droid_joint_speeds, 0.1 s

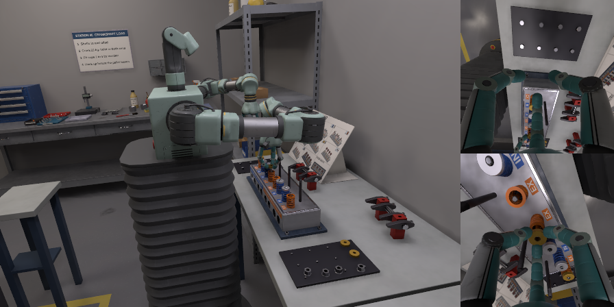R joints 85 9 -89 112 -132 113 126, 377 36 157, 0 0 -100, -50 87 0, 21, tips 0 -17 146, 16 9 146, -17 10 146. L joints 91 72 -83 124 -125 119 47, 377 359 224, 0 0 -100, 82 57 0, 41, tips 0 28 146, 25 -14 146, -25 -14 147. Torso joints 454. Base. Camera 34 -1056 625, 15 93 -34, 98 -18 -6

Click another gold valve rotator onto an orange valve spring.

[-0.03, 0.01, -0.03, -0.02, -0.03, -0.03, -0.01, 0.95, 0.000, 0.000, 0.000, 0.000, 0.000, 0.000, 0.000, 0.000, 0.000, 0.00, 0.00, 0.00, 0.00, 0.00, 0.00, 0.00, 0.71, 0.000, 0.000, 0.000, 0.000, 0.000, 0.000, 0.000, 0.000, 0.000, 0.000, 0.000, 0.000, 0.00]
